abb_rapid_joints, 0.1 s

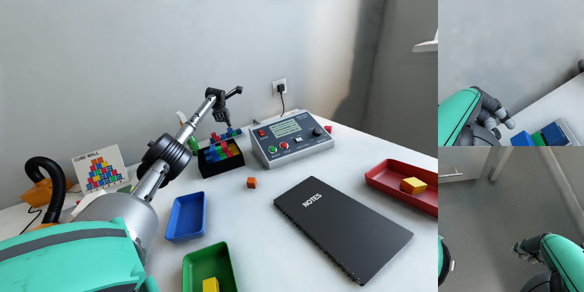R joints 51 108 -112 140 -17 -32 97, 168 -340 517, -33 0 -94, 94 0 -33, 96, tips 15 -12 123, 21 106 124, 4 106 125, -13 107 122, -28 104 102. L joints 101 49 -52 38 39 -67 43, 721 622 824, 13 0 -99, -56 -83 -7, 19, tips 15 -23 125, 15 -71 126, 6 -43 74, -10 -41 65, -22 -40 58. Torso joints 81. Base. Head 48 15. Camera 230 69 1122, 51 72 -48, 69 -67 -27
T_ROB_R: MoveAbsJ [50.9,108.1,-111.6,139.5,-16.5,-32.4,97.4], vmax, fine, tool0;
T_ROB_R: g_MoveTo 96.0;
T_ROB_R: Set_thumb [15.0,-12.0,123.1];
T_ROB_R: Set_index [21.1,105.7,124.2];
T_ROB_R: Set_middle [4.0,106.2,125.3];
T_ROB_R: Set_ring [-12.5,106.7,121.6];
T_ROB_R: Set_little [-28.2,104.4,102.2];
T_ROB_L: MoveAbsJ [101.1,49.1,-51.8,38.1,39.1,-67.1,43.4], vmax, fine, tool0;
T_ROB_L: g_MoveTo 19.2;
T_ROB_L: Set_thumb [15.1,-22.6,124.7];
T_ROB_L: Set_index [15.5,-70.8,125.6];
T_ROB_L: Set_middle [6.4,-42.9,73.8];
T_ROB_L: Set_ring [-10.4,-40.7,64.8];
T_ROB_L: Set_little [-21.6,-39.8,58.1];
Set_torso [80.9];
Set_base [0.0,0.0,0.0];
Set_head [47.9,15.0];

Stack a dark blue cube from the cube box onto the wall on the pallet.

T_ROB_R: MoveAbsJ [50.8,108.1,-111.6,139.6,-16.6,-32.5,97.4], vmax, fine, tool0;
T_ROB_R: Set_thumb [14.9,-11.9,123.1];
T_ROB_L: MoveAbsJ [97.2,56.0,-50.4,51.8,40.6,-73.0,47.5], vmax, fine, tool0;
T_ROB_L: g_MoveTo 19.3;
T_ROB_L: Set_thumb [15.0,-22.7,124.7];
T_ROB_L: Set_index [15.4,-71.3,125.6];
T_ROB_L: Set_middle [6.3,-43.3,73.3];
T_ROB_L: Set_ring [-10.4,-40.8,65.6];
T_ROB_L: Set_little [-21.5,-39.8,58.1];
Set_base [-0.2,0.2,0.0];
Set_head [47.8,15.1];
